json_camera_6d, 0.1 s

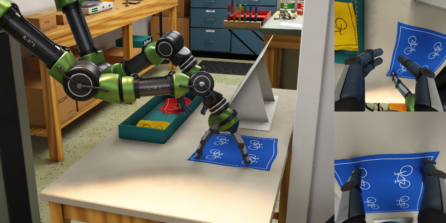R 168 135 1419, 1 94 34, -95 -9 29, 126, tips 0 -76 146, 12 74 147, -12 74 146. L 95 -4 1553, 8 95 31, 97 0 -23, 32, tips 0 25 145, 12 -24 146, -12 -24 147. Base. Camera 621, -1 -94 -34
{"right": {"position": [0.168, 0.135, 1.419], "rotation": [-0.308, 0.325, -0.894, -0.951, -0.095, 0.294], "gripper": 0.126, "thumb": [0.000, -0.076, 0.146], "index": [0.012, 0.074, 0.147], "middle": [-0.012, 0.074, 0.146]}, "left": {"position": [0.095, -0.004, 1.553], "rotation": [0.215, -0.320, 0.923, 0.974, -0.004, -0.228], "gripper": 0.032, "thumb": [0.000, 0.025, 0.145], "index": [0.012, -0.024, 0.146], "middle": [-0.012, -0.024, 0.147]}, "base": [0.000, 0.000, 0.000]}

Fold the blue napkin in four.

{"right": {"position": [0.156, 0.144, 1.404], "rotation": [-0.317, 0.324, -0.891, -0.948, -0.099, 0.301], "gripper": 0.126, "thumb": [0.000, -0.075, 0.146], "index": [0.012, 0.074, 0.146], "middle": [-0.012, 0.074, 0.146]}, "left": {"position": [0.104, 0.006, 1.536], "rotation": [0.244, -0.322, 0.915, 0.968, 0.022, -0.251], "gripper": 0.032, "thumb": [0.000, 0.025, 0.145], "index": [0.012, -0.024, 0.146], "middle": [-0.012, -0.024, 0.147]}, "base": [0.000, 0.000, 0.000]}
